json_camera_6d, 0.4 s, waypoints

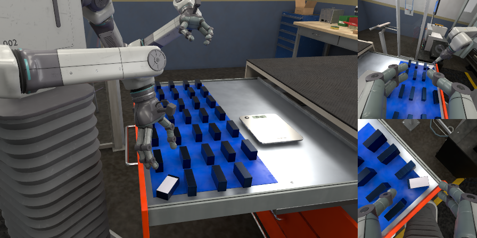R -43 89 709, 27 92 27, -50 38 -78, 86, tips 0 -52 146, 12 51 147, -12 51 147. L 68 -275 931, 19 76 -62, -95 0 -30, 38, tips 0 28 145, 12 -27 147, -12 -27 147. Camera 514, 1 -89 -45
{"right": {"position": [-0.043, 0.089, 0.709], "rotation": [0.820, -0.076, -0.567, -0.503, 0.376, -0.778], "gripper": 0.086, "thumb": [0.000, -0.052, 0.146], "index": [0.012, 0.051, 0.147], "middle": [-0.012, 0.051, 0.147]}, "left": {"position": [0.068, -0.275, 0.931], "rotation": [0.229, -0.647, -0.728, -0.955, -0.005, -0.297], "gripper": 0.038, "thumb": [0.000, 0.028, 0.145], "index": [0.012, -0.027, 0.147], "middle": [-0.012, -0.027, 0.147]}}

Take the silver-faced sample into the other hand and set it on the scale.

{"right": {"position": [-0.029, 0.176, 0.740], "rotation": [0.887, -0.048, -0.460, -0.403, 0.407, -0.820], "gripper": 0.086, "thumb": [0.000, -0.052, 0.146], "index": [0.012, 0.051, 0.147], "middle": [-0.012, 0.051, 0.147]}, "left": {"position": [0.068, -0.275, 0.931], "rotation": [0.229, -0.647, -0.727, -0.955, -0.005, -0.297], "gripper": 0.038, "thumb": [0.000, 0.028, 0.145], "index": [0.012, -0.027, 0.147], "middle": [-0.012, -0.027, 0.147]}}
